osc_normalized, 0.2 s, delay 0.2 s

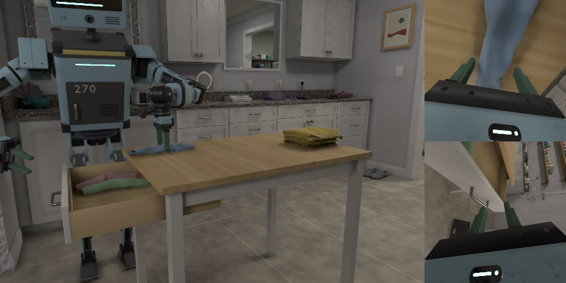R 537 -274 779, 60 74 -31, 21 23 95, 38. L 495 203 788, 0 0 -100, -100 0 0, 84. Base. Camera 1630 -150 1017, -87 45 -18, 46 89 -1

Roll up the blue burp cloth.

[0.008, -0.021, -0.117, -0.008, -0.074, 0.014, 0.27, -0.003, -0.003, -0.025, 0.000, 0.000, 0.000, -0.59, 0.000, 0.000, 0.000]
